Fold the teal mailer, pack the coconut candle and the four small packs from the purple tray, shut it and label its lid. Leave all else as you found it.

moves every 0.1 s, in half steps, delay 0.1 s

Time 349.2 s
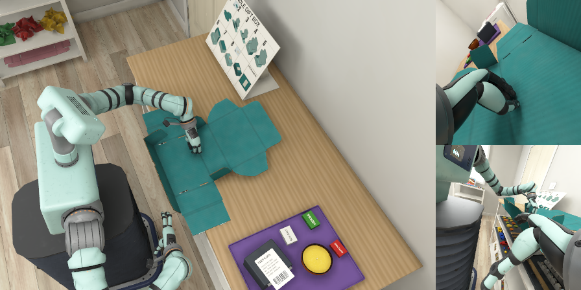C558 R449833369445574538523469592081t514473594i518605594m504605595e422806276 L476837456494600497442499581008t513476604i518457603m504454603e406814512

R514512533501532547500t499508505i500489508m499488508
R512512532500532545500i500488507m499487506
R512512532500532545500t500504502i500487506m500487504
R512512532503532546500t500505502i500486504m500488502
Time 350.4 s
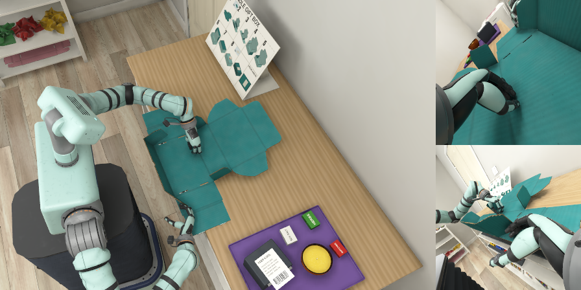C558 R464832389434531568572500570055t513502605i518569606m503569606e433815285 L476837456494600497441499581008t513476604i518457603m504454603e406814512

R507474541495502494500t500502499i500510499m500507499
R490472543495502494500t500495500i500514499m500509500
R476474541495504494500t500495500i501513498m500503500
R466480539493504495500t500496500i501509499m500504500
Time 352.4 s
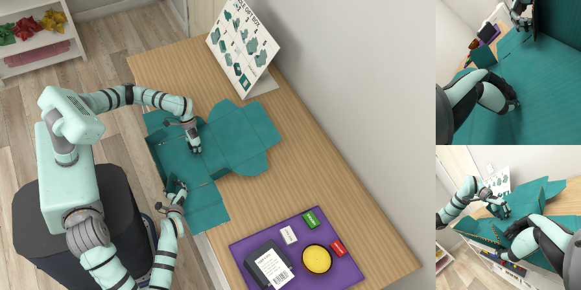C558 R457828412445539574580500560025t513517604i518555604m503557604e445818295 L476837456494600497442499581008t514476604i518457603m504454603e406814512

Rt500508499i500495500
Rt500509499i500495499m500495499
Ri500495499m500495499
hold
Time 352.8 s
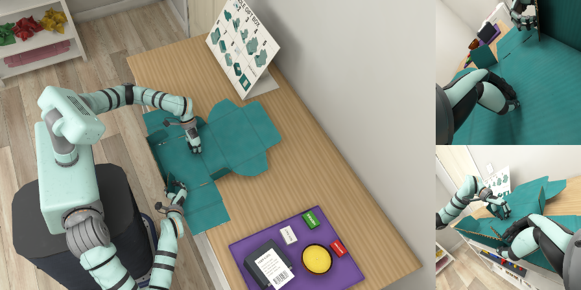C558 R457828412445539574580500560015t513523603i518550604m503551604e445818295 L476837456494600497442499581008t514476604i518457603m504454603e406814512

Rt499506499i500496500m501496500
Rt499507499
Ri500496500m500497500
Rt500508498i500496499m500496499
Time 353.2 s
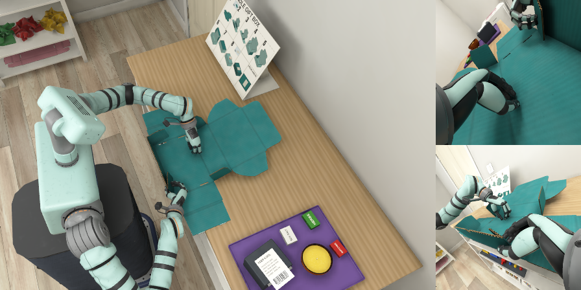C558 R457828412445539574580500560010t513525604i518547604m504548604e445818295 L476837456494600497442499581008t514476604i518457603m504454603e406814512

Ri499495499m500496499
Rt500507498
hold
Lt500490498i499501499
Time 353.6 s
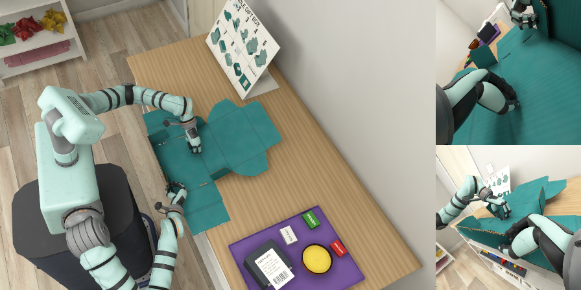C558 R457828412445539574580500560005t513527603i517544604m504545604e445818295 L476837456494600497442499581008t514476603i518457603m504454603e406814512

Rt500502500i500499500m500499500 Lt501482495i499506497m500502499
Rt500499500i500501500m500501500 Lt502476491i499509495m500504498
Ri500502500m500502500
Rt500498500i500503500m500503500
Rt500498500i500503500m500503500 Lt501486494i500506497
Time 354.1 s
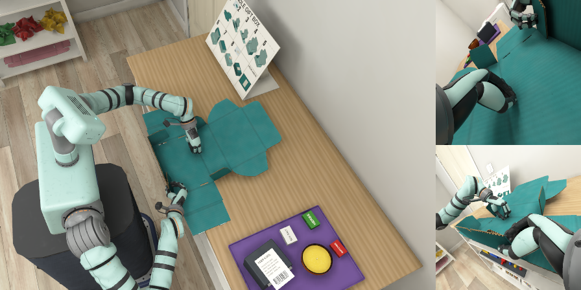C558 R457828412445539574580500560010t513524604i517546604m504547604e445818295 L476838456494600497442499581000t514467601i517459602m504458601e406814512

Rt500496500i500506500m500505500 Lt501488496i500505498m500499501
Rt500488500i501517501m500515501 Lt501490497i500504499
Rt500480500i501526500m500518501 Lt500492498i500502499m500498501
Rt501478500i501520501m500519501 Lt500495499i500501500m500496502
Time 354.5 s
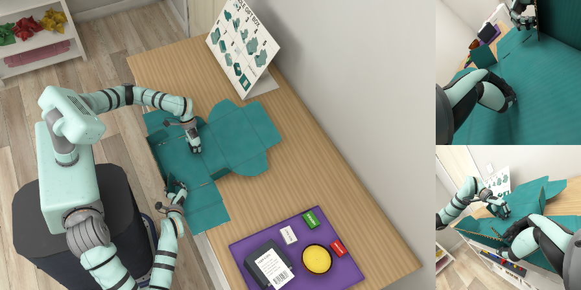C558 R457828412445539574580500560034t513514604i518561605m504559604e445818295 L476838456495600496442500581000t514466601i517459602m504458602e406814512

Rt500489500i500510500m500518500 Lt500499500i500498501m500495502
Rt500499500i500501500m500514499 Lt499501501i500497501
Rt500506500i500499500m500510499
Rm500499500 Lt500499500i500499501
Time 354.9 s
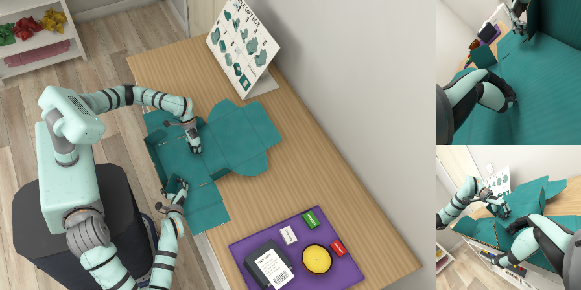C558 R457828412445539574580500560058t513504604i518571605m504578604e445818295 L476838456495600496442500581000t514467601i517457602m504456602e406814512

Rm500494501 Lt500493498i500503499m500499501
Rt500507500i500495500m500497501 Lt501487495i500507497m500501500
R500496500t500508500i500494500
R507470496t500505500i500496500
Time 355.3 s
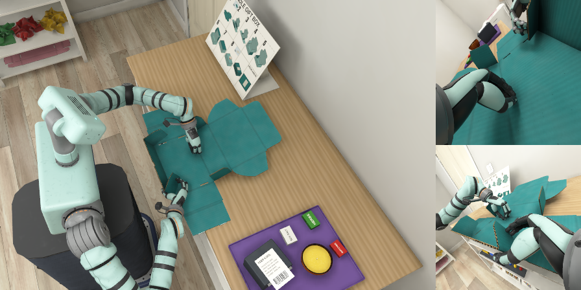C558 R457828412445539574580500560049t513510604i518568605m504575605e445818295 L476838456495600496442500581000t514466601i518459602m504457602e406814512

R518436491499498498500t500500501i500501500m500499500 Lt501489496i499504498
R525428496496488488500t500494500i500506500 Lt501492497i499503499m500499501
R530440505492476475500t500499500i500502500 Lt500494498i500501499m500498501
R535454512487466464500t501500500m500495500 Lt500497500i500501500m500497502
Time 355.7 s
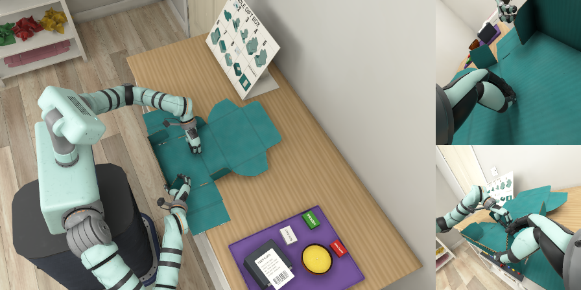C558 R461815411442547567574495567052t512508604i518571605m504574605e456805295 L476838456495600496442500581000t513466601i517459602m504457602e406815512

R534460514484458454500t501506500i500495500m500498500 Lt500498500i500499500
R530466519482454451500t500501500i500498500 Lt500499500i500499501
R527474522482452451500t500505500i500495500m500495500 Lt500499500m500497502
R524484530482452451500t500504500i500495500m500490500 Lt500498500
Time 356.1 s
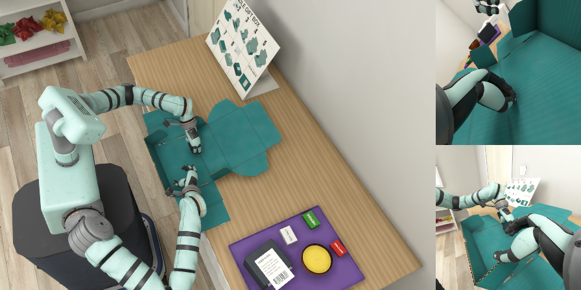C558 R468809414446575539543484589045t513511604i518567605m504571605e470794305 L476838456495600496442500581000t514466601i517458602m504457602e406814512

R519494538482454451500t500506500i500494500m500488500 Lt500493498i500503499m500498501
R513508549483454448500t500510500i500490500m500488500
R507524559483454448500t500505500i500497500m499500500
R501536560481456449500t500499500i500500501m500499500 Lt500494498i500502499
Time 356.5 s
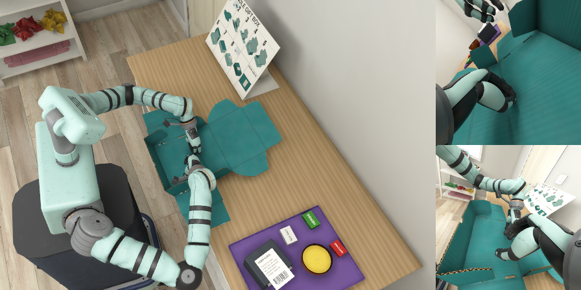C558 R472812424470595512502489599026t513520605i518558605m504558605e480790325 L476838456495600496442500581000t514466601i517458602m504457602e406814512

R497542557482456451500t500502500i500497500m500496500
R495554547490470467500t500508500i500495500m500492500 Lt500495499i500501500
R492568538t500510500i500494500m500495500
R492574529501500497500t500505500i500495500m500495500e485556528
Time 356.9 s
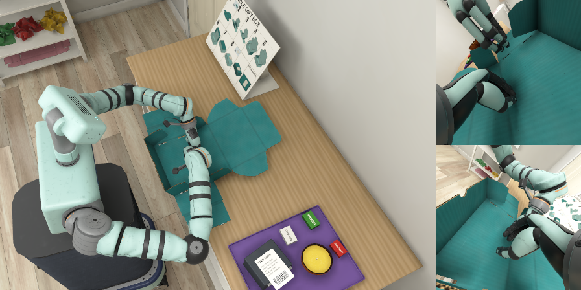C558 R472825435492600498478500598017t513525605i518555605m503554605e482792341 L476838456495600496442500581000t514466601i518458602m504457602e406815512

R489576523t500503500i500496500m500498500e480558523 Lt500496499
R491562513t501509497i499493498m500495499 Lt500498500i499500500m500498502
R496540504t500501500i500498500m500499500 L497512499m500497502
R500518500t500505498i500496499m500498499 L496484502t500500501i500497501m500496502
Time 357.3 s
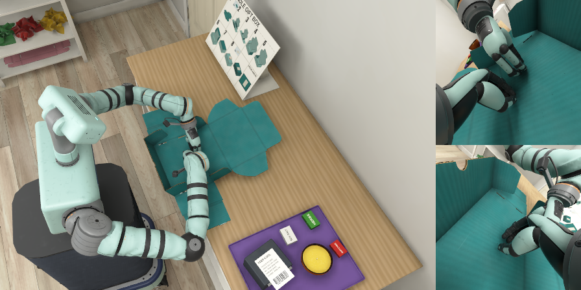C558 R471837439493600499478499598006t513531603i517549604m503550604e479801344 L476838456495600496442500581000t514466601i517458603m504456602e406814512

R500514496t501512496i500492497m500497499 L494448505t500504502i501494502m500494503
Rt502520491i499486494m500494498 L475418517488492504500t499512502i501487502m499488502
R500514496t502520491i499486494m500494498 L449410528473482509500t499509502i501490502m499493501e454466543
Rt502513494i499490496 L432412534465476511500t499510501i500491501m500492500e428474547
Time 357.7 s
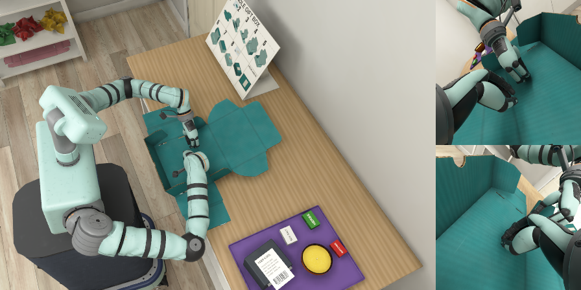C558 R471837439493600499478499598000t513539600i517545603m504545602e479801344 L470823460493599487436506577015t513474604i518447605m503446605e402807519

Rt500489504i501505502m500505503 L426416539461472511500t500503501i500498500m500499500e409474546
R499498498500500500500i501506503 L529530481514510497500t500507500i500494500m500494500e536512478
Ri501507503m500506503 Lt500511500i500490500m500490500
Ri500504502m500505503 Lt500515500i500484500m500484500
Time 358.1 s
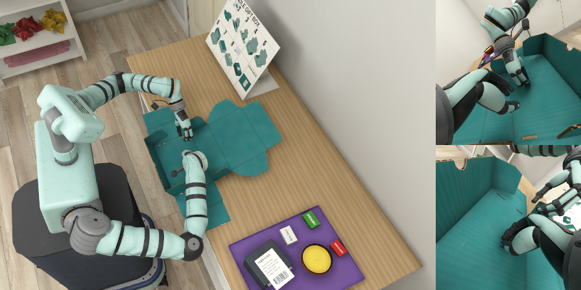C558 R470837439493600500478499598004t513532603i518549605m504548604e479801344 L470823460492599486436506576028t512481604i518440605m503440605e402807519

Rt499496501 Lt500517500i500483500m500483500
Rm500504502
R496504497t499498501i500501500 L486488512492494502500i500494500
R496508496t500498501 L462464535472480507500
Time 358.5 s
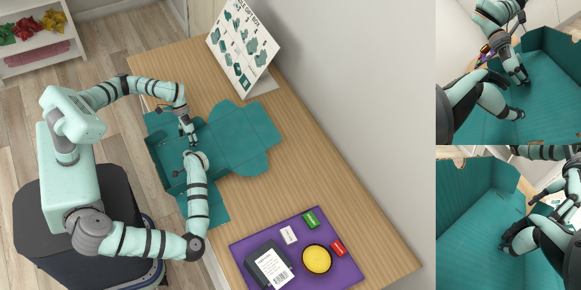C558 R471836439493600500478499598008t512529604i517550606m504549605e479801344 L469822461492598484434507575060t512497604i518424605m503424605e400807520

R496512496498502501500m500504502 L439444553456468511500
R493516495m500504502 L431436559451464513500
R495518494t500497501 L437446561447464515500t500504500i500496500m500496500e389502515
R495520494496500502500 L455472567445464516500t500507500i500493500m500493500e400524497
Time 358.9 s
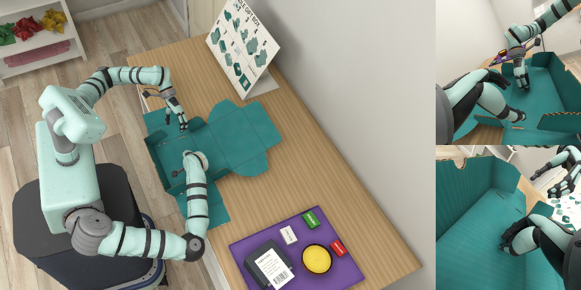C558 R470836439494600499479499598008t511530604i518551605m504550605e479801344 L455809472492585449416523550063t512499604i518423605m503423605e376805527

Rt502496501 L475494571444462517500t500503500i500496500m500496500
Ri501500500 L484502571444460517500t500506500i500493500m500493500
Rm500504503 L492508564444460517500t500503500i500497500m500497500
Rt503495501 L510518551444460517500t500508498i500492498m500491499
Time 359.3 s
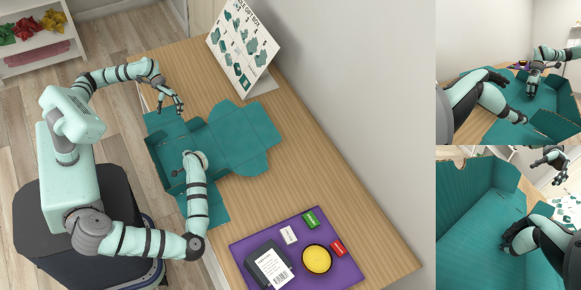C558 R470837439494600498479500598008t511530604i518550605m504550605e479800344 L452808487504556417404524512078t512506604i518415605m503415605e359812522

L532528538444458517500t500503499i500498499m500497500
Rm500505503 L558538522443458515500t500508497i500493497m500492498
L576546509443458515500t501502500i500499500m500499501
Rt504495502 L584550503444458517500t500506497i500494497m500494498
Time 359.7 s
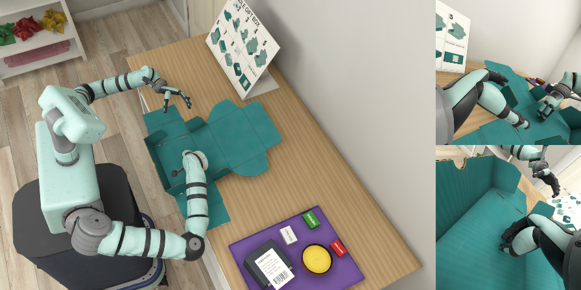C558 R470837439494600498479500598008t511529604i518550605m504549604e479800344 L466816492530514406405506471081t513512602i518409603m503409605e359824514

Ri500500501 L572544500454464514500t500507496i500494496m500494496
Rm500506504 L538522499475480508500i500494496m500494496
Rt505495502 Li500494496
Ri499501500 L501500497
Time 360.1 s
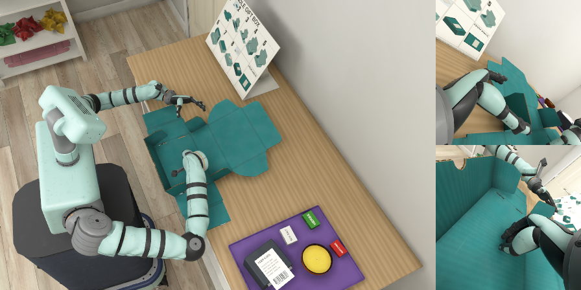C558 R470836439494600499479500598008t512529604i518549606m504549605e479800345 L474820493541501409409495459081t513518599i518406602m503403601e363829510

R496520493
Rt505494501m499507503 Li500496497
hold
Rm499507503 L501496497
hold
Rt506494502i501500500m500508504
hold
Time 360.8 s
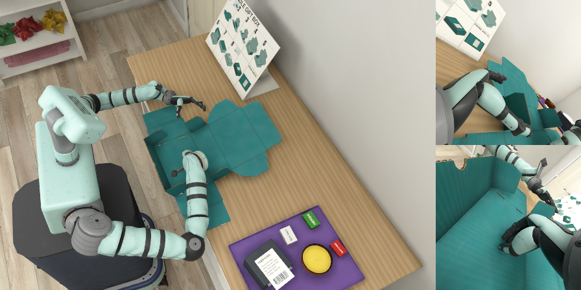C558 R470836439494600498479500598008t512529604i518550605m503550605e479800344 L474820492541501409409495459081t513519599i518404601m503403601e363829510

hold
Rm500508504 L511498472
L522498446499500498500
L521496440
L514492444t500498502i500501500m500502502
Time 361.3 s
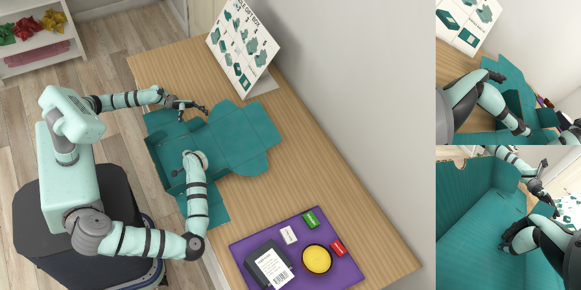C558 R470836439494600498479500598008t513529605i518550605m504550605e479800345 L477820483541500409409496459081t513519599i518404601m503403601e366830509

Rt505493501m500508504 L489484456t500497501i500503500m500501500
Rm500509504 L465478471t500493503i500506502m500502501
Rt505492501 L457474477497500504500t500499500i500500499m500501500
L457474477497500508500t500499500i500494497m500501501
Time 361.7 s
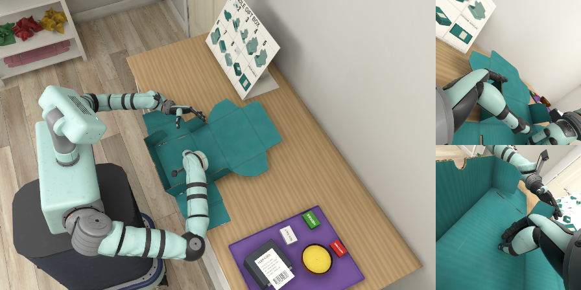C558 R470837439494600498479500598009t514528604i518550605m504549605e479800345 L472816476542500409409494459081t512514601i518412604m503404602e360827512

L457474472494500514500t500501500i500492496e463446539
Rt503494501 L456476471491500518500m500502501e468434543
Rm499510505 L456486471492502515500e469444531
Rt502495501i499500500 L457498472494502510500t500501500i500498498
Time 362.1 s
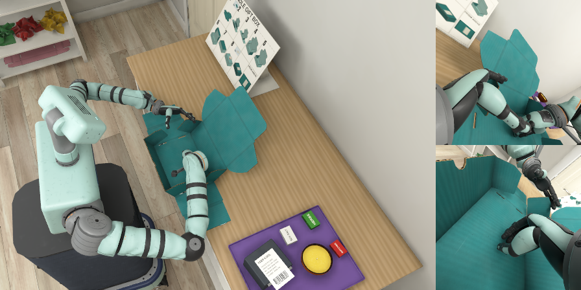C558 R470837439494600499479500598010t515527604i518550605m504549605e479800344 L462812471542501409410483459081t512515601i517407603m505404602e352814520

L461506475m497502501
Rt501496502 L467510479t500502499i500496498m497500500
L474510479501500497500t500502499i500495497m496498499
Rt500496501 L478510482502500495500t500500499i500496498m496499500
